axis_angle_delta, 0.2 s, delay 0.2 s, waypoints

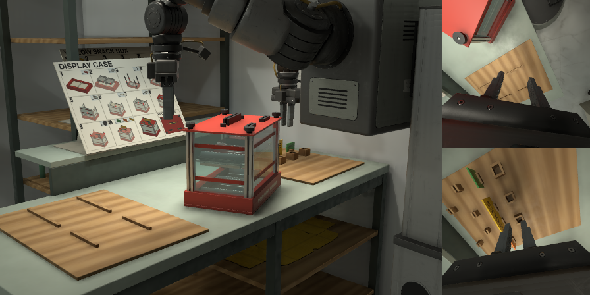R 642 -318 147, 0 0 -100, -100 0 0, 20. L 401 319 275, 0 -1 -100, -80 59 -1, 49. Base. Camera -586 957 454, 76 -61 -22, -63 -78 0

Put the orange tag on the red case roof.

right position: -0.4 -0.8 0.0; rotation: -0.37 -0.32 0.87 0.3
left position: -0.5 0.5 0.0
base: 0.0 0.0 1.3
